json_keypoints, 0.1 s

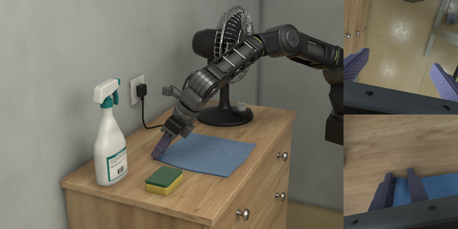R 618 -620 20, 5 -54 -84, -100 -10 0, 24. L 534 -6 142, 0 0 -100, 0 100 0, 110. Camera 1678 6 584, -83 -45 -34, -47 88 -3
{"right": {"points": [611.7, -554.5, 120.0, 640.1, -617.6, 19.5, 596.1, -621.9, 19.5]}, "left": {"points": [534.1, -6.6, 261.5, 533.9, 58.6, 141.6, 533.9, -71.4, 141.4]}}

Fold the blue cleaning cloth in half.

{"right": {"points": [607.8, -555.5, 118.6, 632.8, -618.7, 18.0, 595.6, -622.4, 18.0]}, "left": {"points": [534.3, -6.8, 261.4, 534.2, 58.3, 141.4, 534.2, -71.7, 141.3]}}
